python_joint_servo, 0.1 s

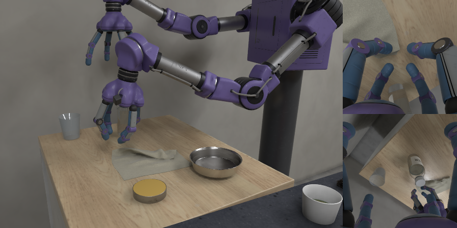R joints 77 -21 38 108 156 20, 737 0 275, 0 0 -100, -36 93 0, 195, tips 0 -110 179, 109 0 179, 0 109 179, -109 0 179. L joints 42 6 74 54 -127 -102, 747 303 75, 24 -5 -97, 81 56 17, 45, tips 0 32 179, 33 -1 178, 0 -33 179, -33 0 179. Camera 721 1176 401, -17 -94 -29, -99 17 0
right.servo_j([1.336, -0.375, 0.672, 1.876, 2.724, 0.357])
right.gripper.move(0.195)
right.move_thumb(0.000, -0.110, 0.179)
right.move_index(0.109, 0.000, 0.179)
right.move_middle(0.000, 0.109, 0.179)
right.move_ring(-0.109, 0.000, 0.179)
left.servo_j([0.726, 0.113, 1.289, 0.944, -2.222, -1.779])
left.gripper.move(0.045)
left.move_thumb(0.000, 0.032, 0.179)
left.move_index(0.033, -0.001, 0.178)
left.move_middle(0.000, -0.033, 0.179)
left.move_ring(-0.033, 0.000, 0.179)

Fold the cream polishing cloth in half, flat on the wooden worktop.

right.servo_j([1.336, -0.375, 0.673, 1.875, 2.726, 0.356])
left.servo_j([0.726, 0.093, 1.247, 0.870, -2.150, -1.783])
left.gripper.move(0.046)
left.move_thumb(0.000, 0.033, 0.178)
left.move_index(0.032, 0.000, 0.179)
